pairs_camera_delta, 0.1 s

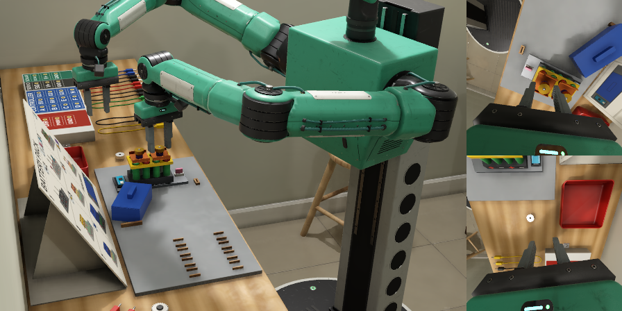R -363 -124 1884, -2 89 46, -88 20 -43, 36. L -186 -26 1771, -2 88 47, -83 25 -50, 36. Camera 1767, 3 -89 -46

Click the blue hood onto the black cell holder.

R: position x=+0 y=+0 z=+0 | L: position x=-1 y=-13 z=-10 rotation rx=-0.1 ry=+0.9 rz=+0.4
